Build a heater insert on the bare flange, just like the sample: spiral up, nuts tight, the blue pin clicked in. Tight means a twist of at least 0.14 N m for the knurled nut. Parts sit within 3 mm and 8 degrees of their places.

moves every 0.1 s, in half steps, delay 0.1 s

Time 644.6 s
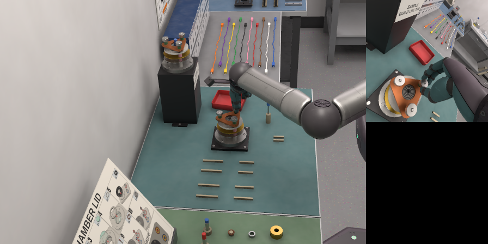C537 R526765624500600500506500600011t516534624i524562625m506558625r490543556l478542551e572705520

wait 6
Rt506518494i498488496m500495498
Rt501503499i500498499m500499499
Rt500498500i500502500m500502500
Rt500496500i500504500m500504500
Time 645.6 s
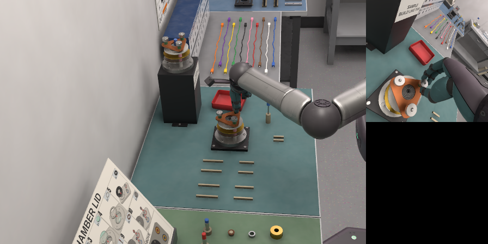C537 R526765624500600500506500600014t515532624i524564625m506559625r490543556l478542551e573705520

Rt500492500i500507500m500509500r500499501l500499501
Rt500488500i500512500m500514500r500497503l500500503
R504500501t500491500i499507500m500512500r500498506l500499504
Rt500496500i499502500m500505500r500500505l501497504
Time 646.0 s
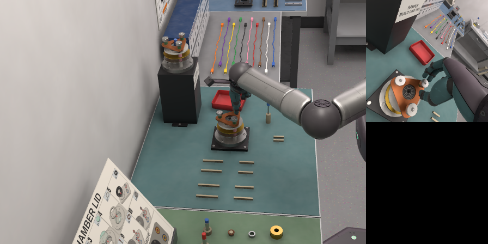C537 R526765624500600500506500600036t515522624i524574625m506572625r490540559l478541554e573705520

Rr500500503l501498505
Rr500500502
R501498503500498500500r500500502
R499498502500494500500r500500502l500500502
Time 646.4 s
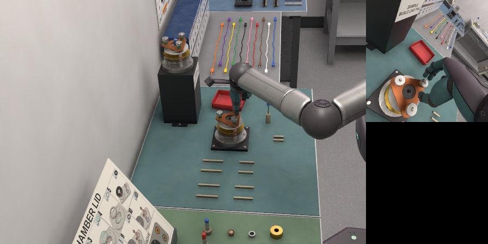C537 R526765624500600500505500600036t515521624i523573625m506573625r490540563l478539558e573705520

R499498502499488502500r500500502
R499498502499480502500r500500502
R501498503500472500500l501500500
R504498501500464500500
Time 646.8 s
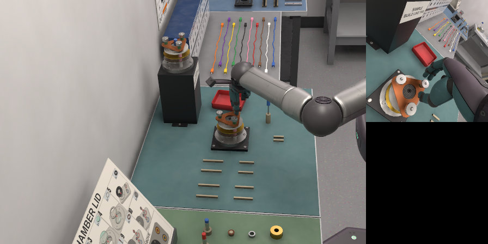C537 R526765624500600500495500600036t515521624i523573625m506573625r490540566l478539560e573701520

R504500501500458500500e511446506
R504498501500456500500
R501498503500456500500
R501498503499456502500
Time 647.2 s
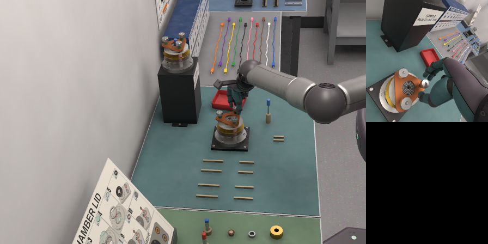C537 R526765624500600500469500595036t515521624i523573625m506573625r490541566l479539560e575690523

R502498501499456502500
R504500501500456500500e512410553
R504500501500456500500e512414562
R503498503500454500500e511420568
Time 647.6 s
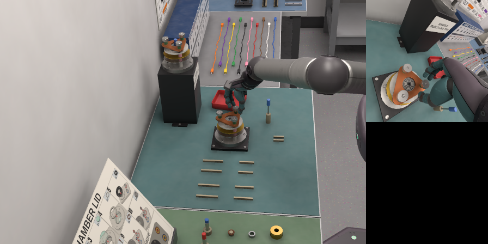C537 R526765624500600500444500583036t515521624i523573625m506573625r490541566l479539560e577674532

R503496503500454500500
R504498501502454501500
R502498501500456500500
R502498501500456500500
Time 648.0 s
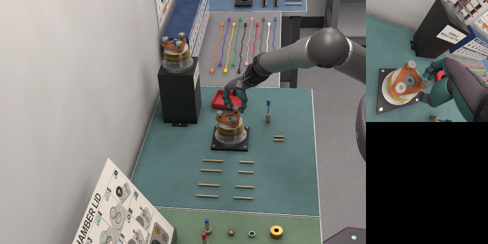C537 R526765624500600500424500565036t515521624i523573625m506573625r490541566l479539560e579663543

R501498503499456502500
R501498503501454503500e486500531
R503498503499454502500
R501498503500454500500
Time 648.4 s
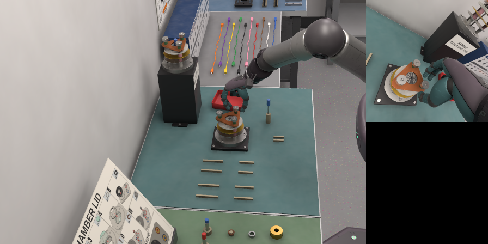C537 R526765624500600500409500541036t515521624i523573625m506573625r490541566l479539560e577662549

R502498501500456500500
R502498501500456500500
R504500501500456500500
R504500501500456500500e484508539
